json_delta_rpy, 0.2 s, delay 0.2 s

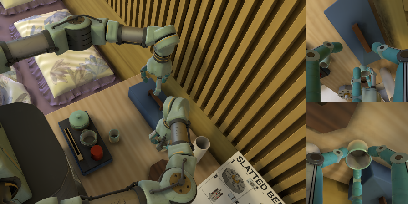R 571 -115 825, -1 0 -100, -1 100 0, 43, tips 0 -27 146, 27 16 146, -26 15 146. L 637 68 948, -1 0 -100, 100 -2 -1, 62, tips 0 40 146, 34 -19 147, -34 -19 146. Camera 182 -389 1741, 41 40 -82, 81 -57 13

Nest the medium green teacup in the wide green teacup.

{"right": {"position": {"x": -4.1, "y": 4.8, "z": 23.2}, "rotation": {"roll": 0.0, "pitch": 0.0, "yaw": 2.8}, "grip": 0.20}}
